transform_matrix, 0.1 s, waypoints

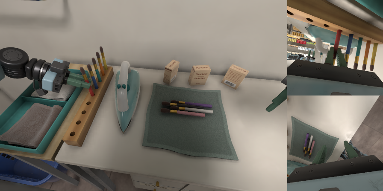R 420 -285 1011, 0 0 -100, -79 -62 0, 56. L 532 269 932, 20 -86 -47, 97 23 0, 11. Base. Head 9 49. Camera 201 12 1280, 65 10 -75, 15 -99 0
right matrix: 0.619 -0.785 0.001 0.420 -0.785 -0.619 0.002 -0.285 -0.001 -0.002 -1.000 1.011; gripper: 0.056
left matrix: -0.107 0.973 0.205 0.532 0.454 0.231 -0.860 0.269 -0.884 0.001 -0.467 0.932; gripper: 0.011
base: 0.000 0.000 0.000
head: 0.152 0.849

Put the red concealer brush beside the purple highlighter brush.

right matrix: 0.613 -0.790 0.003 0.420 -0.790 -0.613 0.002 -0.285 0.000 -0.004 -1.000 1.011
left matrix: -0.095 0.976 0.197 0.533 0.460 0.219 -0.860 0.269 -0.883 0.009 -0.470 0.950; gripper: 0.007
base: 0.000 -0.001 0.000
head: 0.154 0.849
